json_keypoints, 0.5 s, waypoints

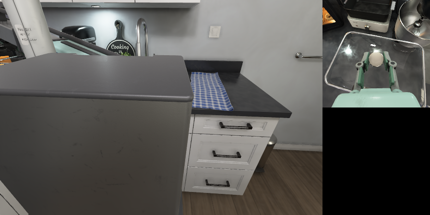R 487 721 1163, 74 21 -64, 27 -96 0, 36. Base. Camera -345 -91 1314, 87 5 -50, 7 -100 1
{"arm": {"points": [398.2, 696.4, 1240.6, 479.2, 748.1, 1163.4, 494.2, 694.0, 1163.4]}, "base": [0.0, 0.0, 0.000]}

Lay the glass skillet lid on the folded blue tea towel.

{"arm": {"points": [397.9, 695.4, 1242.0, 480.5, 742.3, 1165.2, 492.7, 697.7, 1165.0]}, "base": [-0.1, -146.4, 0.000]}
